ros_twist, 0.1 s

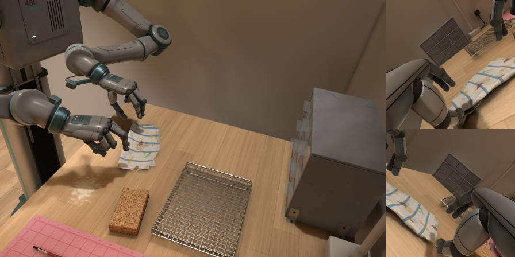R 481 -128 70, 36 26 -90, 76 48 44, 50, tips 15 15 122, 24 80 123, 6 81 123, -9 31 78, -18 32 69. L 413 24 62, 40 6 -92, -89 -24 -40, 42, tips 15 -19 122, 23 -76 122, 6 -76 123, -9 -32 78, -18 -32 70. Camera 928 -561 603, -37 71 -60, 85 52 9

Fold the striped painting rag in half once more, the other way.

right_twist: {linear: {x: 0.001, y: -0.032, z: 0.051}, angular: {x: -0.06, y: 0.10, z: 0.16}}
right_gripper: {position: 0.051}
right_thumb: {thumb_x: 0.000, thumb_y: 0.000, thumb_z: 0.000}
right_index: {index_x: 0.000, index_y: 0.000, index_z: 0.000}
right_middle: {middle_x: 0.000, middle_y: 0.000, middle_z: 0.000}
right_ring: {ring_x: 0.000, ring_y: 0.000, ring_z: 0.000}
right_little: {little_x: 0.000, little_y: 0.000, little_z: 0.000}
left_twist: {linear: {x: 0.039, y: 0.002, z: 0.025}, angular: {x: 0.03, y: 0.25, z: -0.59}}
left_gripper: {position: 0.043}
left_thumb: {thumb_x: 0.000, thumb_y: 0.000, thumb_z: 0.000}
left_index: {index_x: 0.000, index_y: 0.000, index_z: 0.000}
left_middle: {middle_x: 0.000, middle_y: 0.000, middle_z: 0.000}
left_ring: {ring_x: 0.000, ring_y: 0.000, ring_z: 0.000}
left_little: {little_x: 0.000, little_y: 0.000, little_z: 0.000}
